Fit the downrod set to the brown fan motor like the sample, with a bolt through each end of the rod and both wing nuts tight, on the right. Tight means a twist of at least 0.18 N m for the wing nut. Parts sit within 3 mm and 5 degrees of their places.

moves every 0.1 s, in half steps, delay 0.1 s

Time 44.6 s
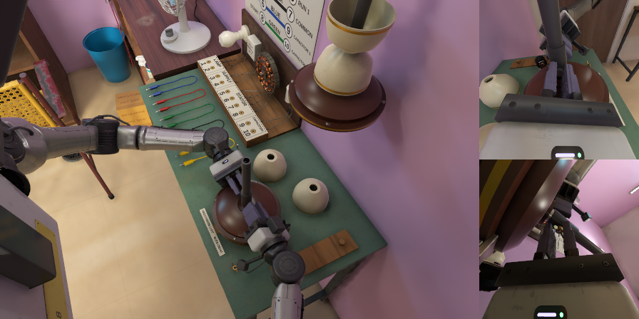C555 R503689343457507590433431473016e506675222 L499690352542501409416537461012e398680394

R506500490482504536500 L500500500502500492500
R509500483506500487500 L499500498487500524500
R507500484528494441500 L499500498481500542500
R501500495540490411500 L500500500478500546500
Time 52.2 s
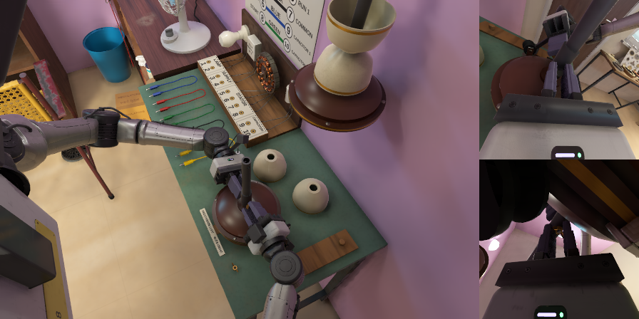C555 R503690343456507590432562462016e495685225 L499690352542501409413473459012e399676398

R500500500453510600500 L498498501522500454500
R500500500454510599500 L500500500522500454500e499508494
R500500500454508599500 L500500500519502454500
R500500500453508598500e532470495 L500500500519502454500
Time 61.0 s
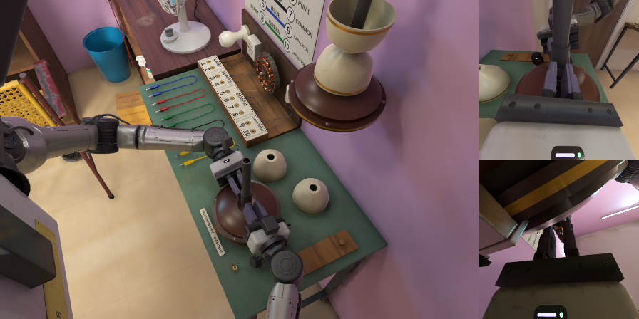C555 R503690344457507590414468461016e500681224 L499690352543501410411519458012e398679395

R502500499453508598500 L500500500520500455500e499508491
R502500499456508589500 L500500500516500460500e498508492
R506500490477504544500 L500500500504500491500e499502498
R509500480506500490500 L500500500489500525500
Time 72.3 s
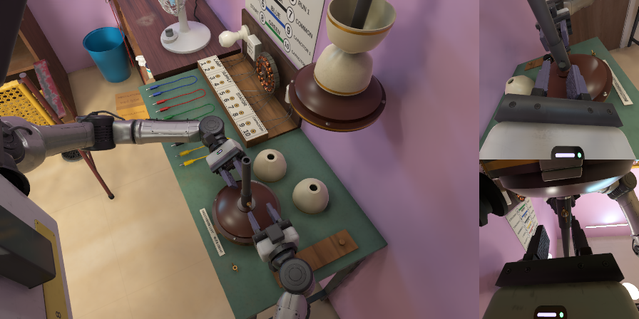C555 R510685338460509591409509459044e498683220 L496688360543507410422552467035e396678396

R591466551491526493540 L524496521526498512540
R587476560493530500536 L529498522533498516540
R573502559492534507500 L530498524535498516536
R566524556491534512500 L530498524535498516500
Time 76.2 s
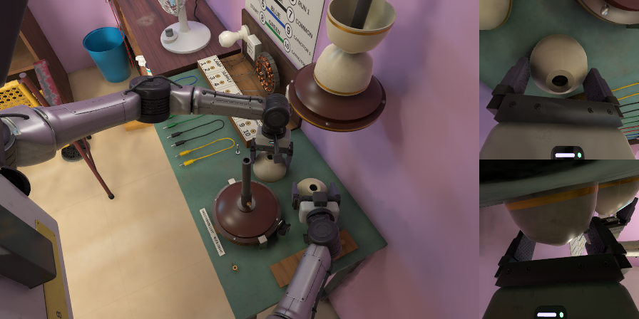C555 R548703365501530596400500501093e503672253 L519707389496597478401500516094e441649399

R500500500500500500460
R500500500500500500490 L500500500500500500490
R500500500500500500490 L500500500500500500490
R500500500500500500490 L500500500500500500490
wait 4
R500478500 L500478500
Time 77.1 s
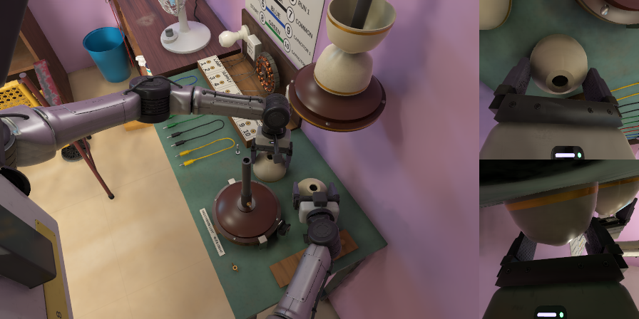C555 R548703365501530596400500501089e503672253 L519707389496597478401500516090e441649399

R497456499502500499500e523482477 L497454499497500499500
R488442496503496493500e528482465 L488440500491502496500
R473440490507490489500e524490458 L475438501481506495500
R450432483510482482500e518498448 L459436501472508491500
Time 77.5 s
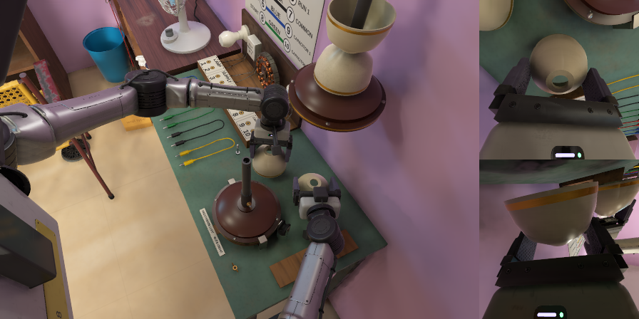C555 R546694364501528596400504500089e507669249 L517698389498596474401502517090e438646401

R436420475513478478500 L451436504466510490500
R439408464514474480500 L444440512464508487500
R450404455514470485500 L443444518465508481500
R462402448513468490500 L439448527466508478500
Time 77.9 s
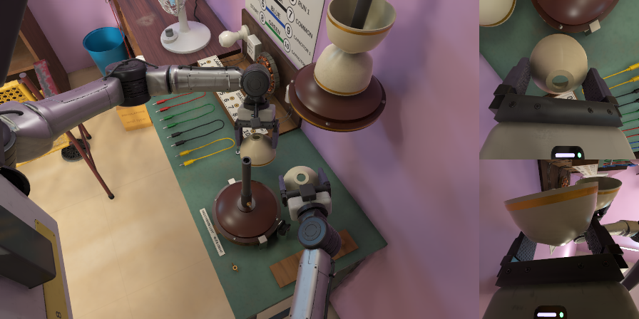C555 R534677358489520597403518485089e511668237 L507685390504588452403516521090e426645409

R470402446511468498500 L438450532468508477500
R481402441509468504500 L438452537470506476500
R491402438508466505500 L439450534470504474500e419490525
R493400437504466507500 L440444529470502474500
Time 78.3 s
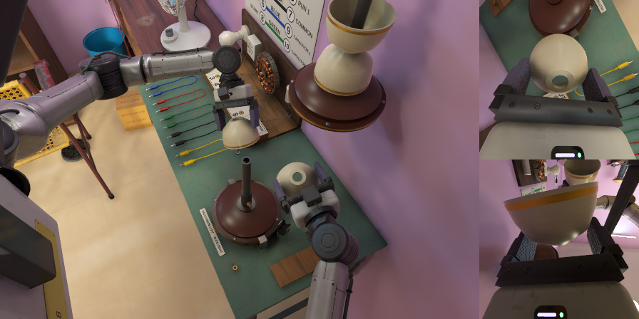C555 R528657346467514593409520465089e514665228 L494675397515573433409537519090e409645416

R487398440502466508500e527456479 L443434525470500474500
R472400454498466508500e530450492 L444424515469500475500
R456408473493464509500 L448414506470498476500
R435428508485470506500 L453402495471494478500
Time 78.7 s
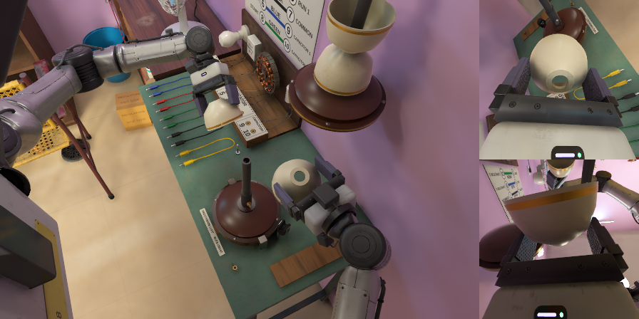C555 R524637335445512583419516444089e520656224 L482660401528553420418557509090e392642420

R421454540480478502500 L459396490472492480500
R416478559478484499500 L464404487474492480500
R420494562477488497500 L470420488479492485500
R436504550482494497500 L480448491485494490500
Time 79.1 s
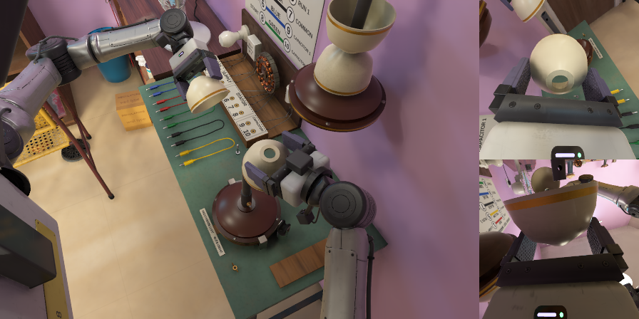C555 R508628343433522571428506430089e524647233 L473640399539532414428569493090e378637421

R455510534487496498500 L490472494492498495500
R475522520492498498500 L498490497496500498500
R488534512
R496544505
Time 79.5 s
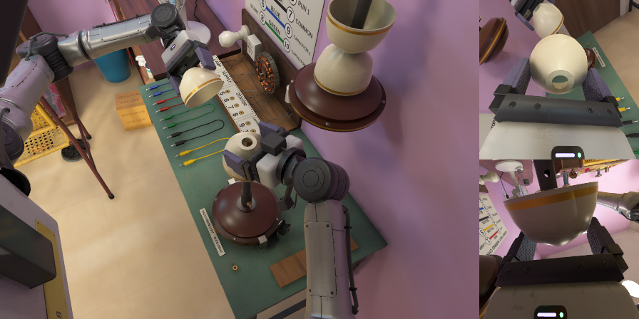C555 R499632349432530567430501428089e524644241 L472634398542526413430571488090e374634421

R498546501
R502544499
R502542499 L500500500
R500534500e495510496
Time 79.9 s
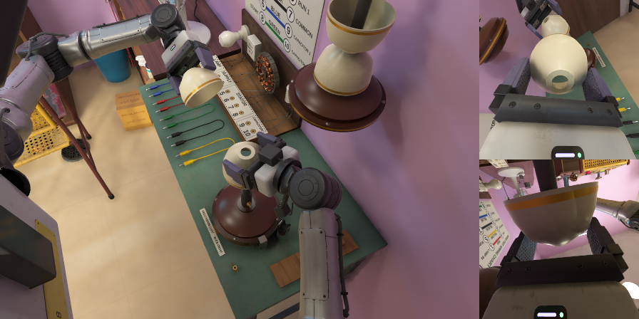C555 R499641350432529567430501428089e522649241 L471635398542526413430571488090e374635421

R500522500
hold
R500504500
R500500500
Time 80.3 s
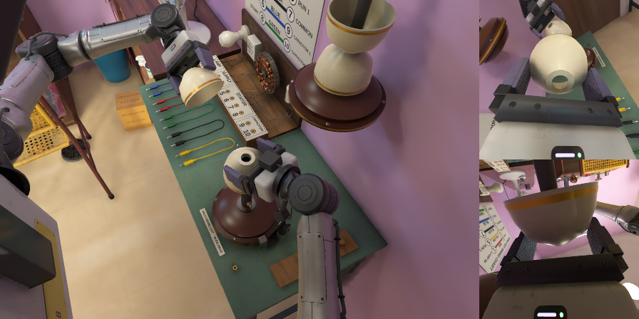C555 R499645350432529567430501428089e521651240 L471635398542526413430571488090e374634421

hold
hold
R501508502
R501516502
R499520503
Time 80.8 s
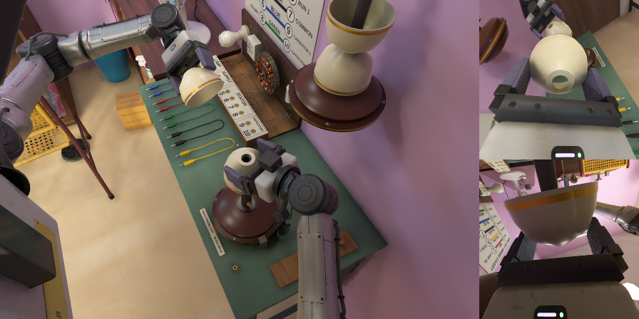C555 R499646350432529567430501428089e521651240 L471635398542526413430571488090e374634421

R500518500
R500516500
R500512500
R500506500
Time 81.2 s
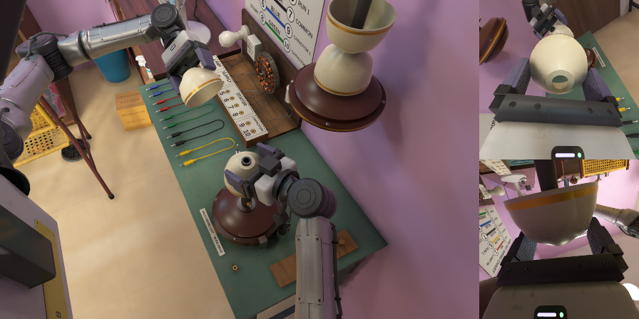C555 R499650350432529567430501428089e520653240 L471635398541526413430571488090e374634421

hold
hold
R500528500
R500556500
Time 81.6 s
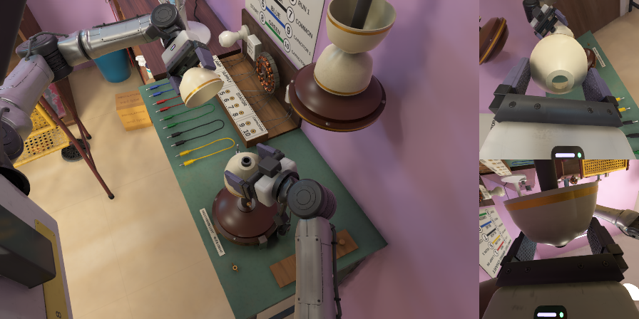C555 R499650350432529567430501428089e520654240 L471634398542526413430571488090e374634421

R497572499
R497572499
R500572500
R502570499
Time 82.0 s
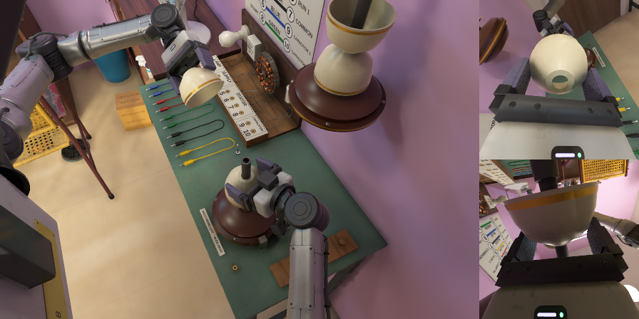C555 R499665350432529567430501428089e516660239 L471635398541526413430571488090e374634421

R500564500
R500556500
R500542500
R500528500
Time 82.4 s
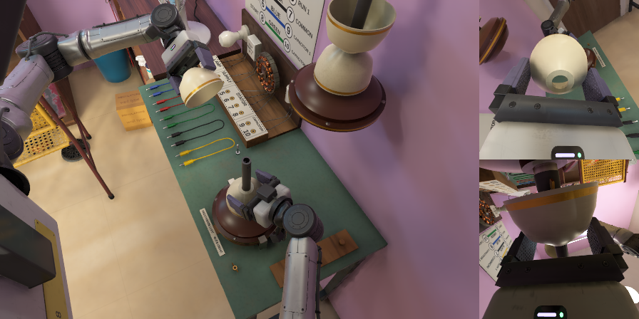C555 R499678350432529567430501428089e512666239 L471635398541526413430571488090e374634421

R500518500
R500512500
R500506500
hold
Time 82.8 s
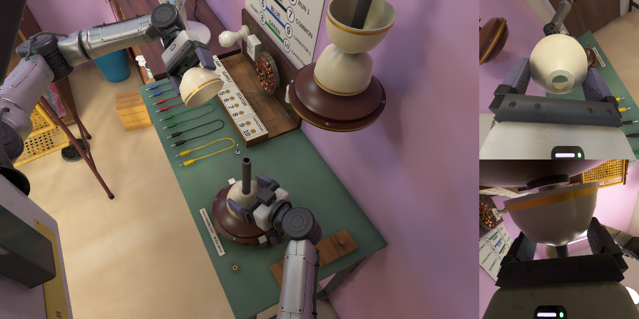C555 R499682350432529567430501428089e510668240 L471635398541526413430571488090e374634421

hold
R500502500498500501514
hold
hold
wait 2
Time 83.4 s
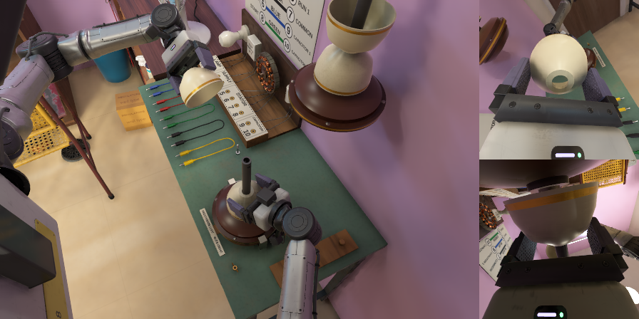C555 R499682350431529567430500428092e510668240 L471635398542526413430571488090e374634421

hold
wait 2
R510482489502500499460 L518484487490502492500
R519466482502500499460e519480482 L536468474481506483500
R528458476500498500460 L548460464475508478500
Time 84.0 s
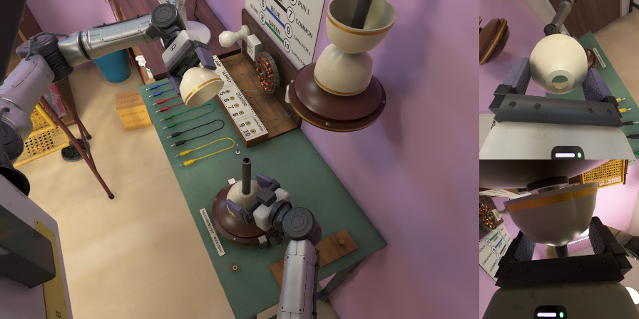C555 R499681349431529567430500428094e511668239 L472633397542524412432572487090e375635421

R523452479502498499500 L550458463474510476500e567562483
R508438493511494498460 L541460466473510474500e566572474
R492422507519490496460 L529466466473508474500e561574466
R483406515524488493460 L520472467475508473500e554574461
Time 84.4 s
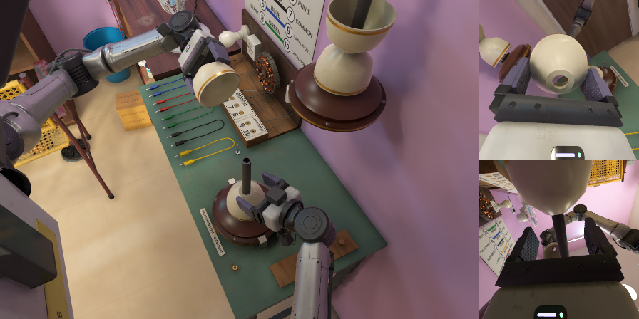C555 R503670346431528566432503427074e515663236 L482625390537500407443579478090e388648418

R480396517529486490500 L514478466475508473500e552572455
R477394509531488489500 L509480464475510473500e551572449
R477390500530490487500 L506480464476510472500e552570443
R478394490527492486500 L506482464477510474500e556566438
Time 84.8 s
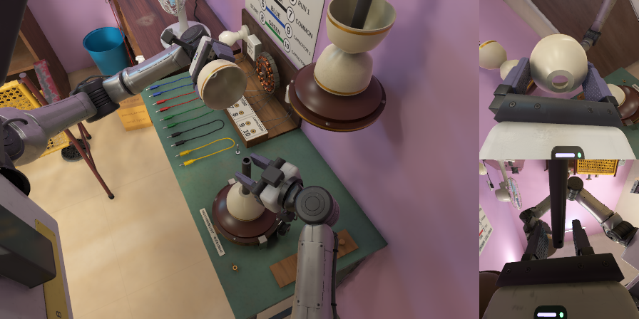C555 R500649348426520564439522424038e517659241 L486620382529477407458584466090e399663408

R477392486526494485500 L507480465476510475500e560562432
R475394485524496486500 L507476465474510476500e564554427
R470394485524494486500 L507476465474510476500e568548422
R463396489525492487500 L507474465474512476500e570540419
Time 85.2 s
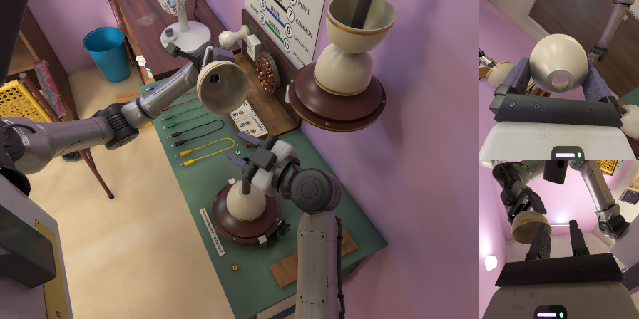C555 R495627346425516565446542427034e520652242 L487615375517457411471584453090e412675395

R459400494526490489500 L508474467474512476500e573534415
R460414496523490491500 L509474469474514476500e571526411
R464432498519490493500 L508476470475514478500e570518410
R476456498511492496500 L507478473477512481500e561510415
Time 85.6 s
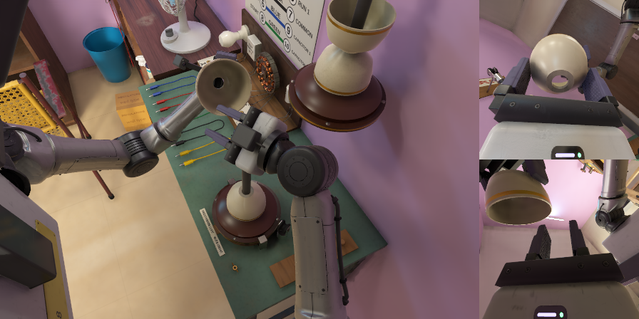C555 R487607344422512562455559433034e522645246 L489610368500439421480578441090e427683377

R487476501506496499500 L505482476481508483500e550506424
L502488485487506489500e533502450
R498498501502500499500 L502494492
hold
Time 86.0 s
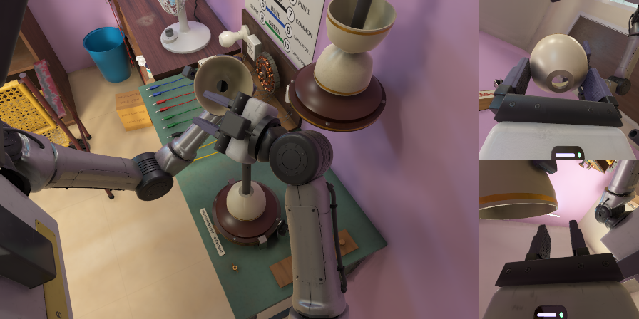C555 R483600344420509560459564435034e522643250 L490606363487430430485571431090e437684362

R500500500500500500500 L500498500500500500500
hold
hold
hold
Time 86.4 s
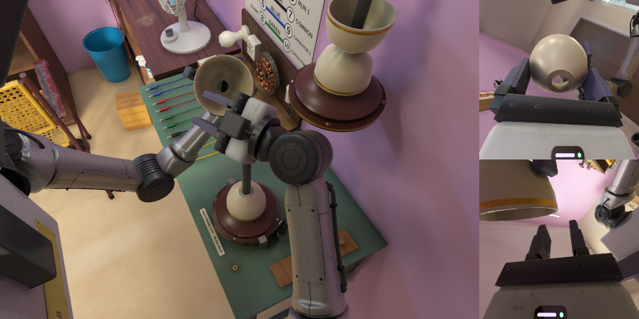C555 R483600344420510560459564435034e522643250 L490606363486429431485571431090e438684362

hold
R497512511
R495524519
R495528524
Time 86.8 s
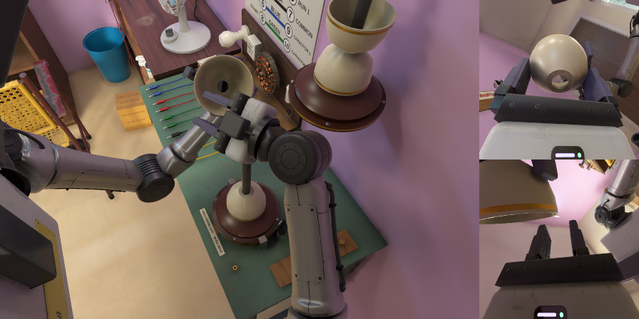C555 R483602345420510560459564435034e522643250 L490606363486429431485571431090e438684362

R497524523
R499516517
R499510510
hold
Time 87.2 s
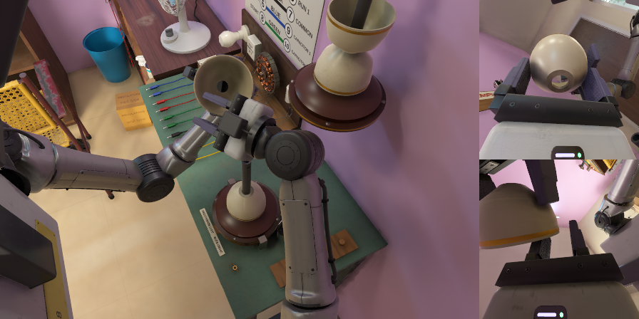C555 R482606349420509560459564435034e520646253 L490606363486429431485571431090e438684362

hold
hold
R500500500500500500466
hold
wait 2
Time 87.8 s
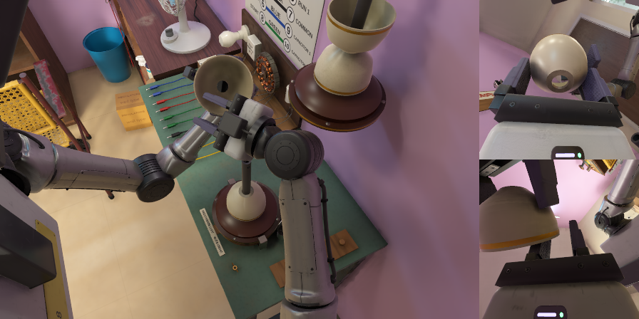C555 R482606349420510560459564435032e520646253 L490606363486429431485571431090e438684362

hold
hold
R500502500
L501498502
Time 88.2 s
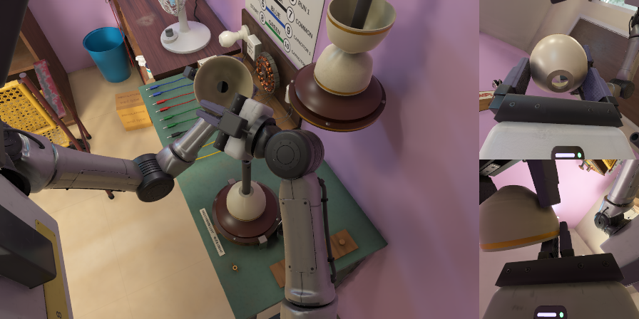C555 R482606350420510559460565435006e520646253 L490606363486430430483571431090e438684362

hold
hold
L501498502498496497514
hold
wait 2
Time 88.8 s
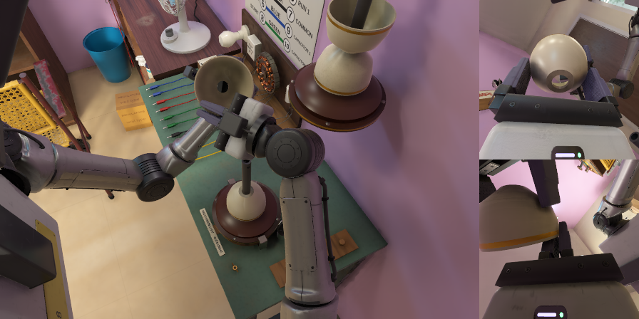C555 R482606350420510559461565435005e520646254 L490606363486430430484571432090e438684362

hold
hold
hold
R500486484 L498514515
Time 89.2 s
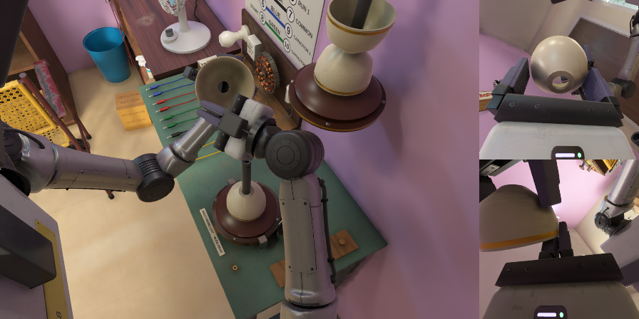C555 R482606350420509560459564435005e520646253 L490606363486429430485571431094e438684362

R503474466496500500500 L498528532
R511486463487502498500 L497538539
R519508473476502495500 L495534535
R522530482469502495500 L495526526
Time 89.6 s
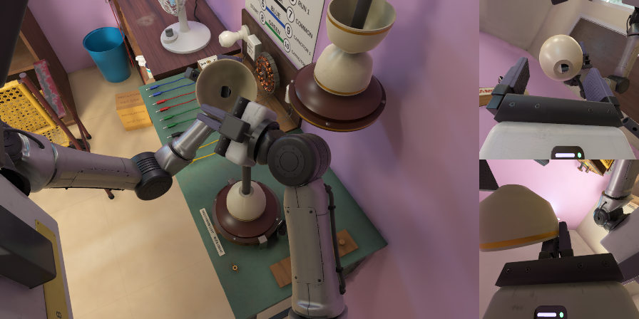C555 R484604344421514560459560432005e522643249 L490612369487429431485571431094e436685363

R520538486464502494500 L498514515
R513536487460502496500
R506528487459502497500 L501502502
R502526487460500499500
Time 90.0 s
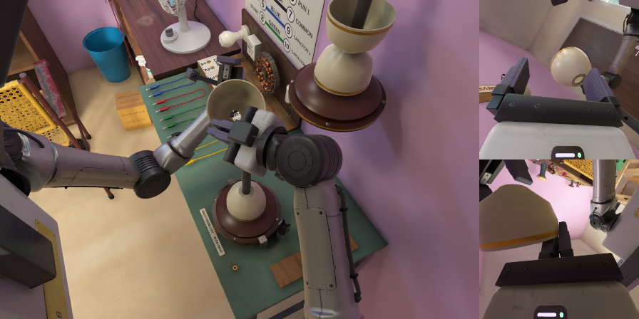C555 R487611341423532555459541419005e525637244 L489615372487429431485571431094e435685365

R503526489461500497500
R509536495460500496500
R515546498459500494500
R519550500464500494500
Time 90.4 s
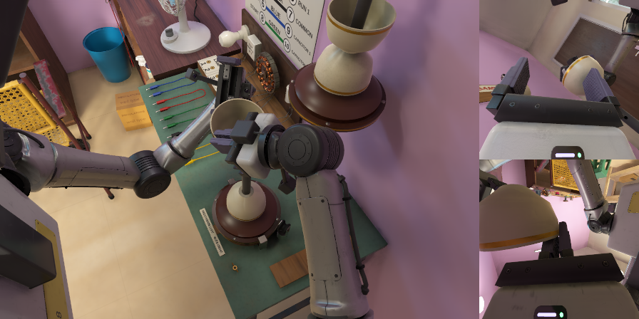C555 R488618339424548543460517410005e527630245 L489615372487429431485571431094e435685365

R519544500471500494500
R512530500482498497500
R505516501492498498500
hold
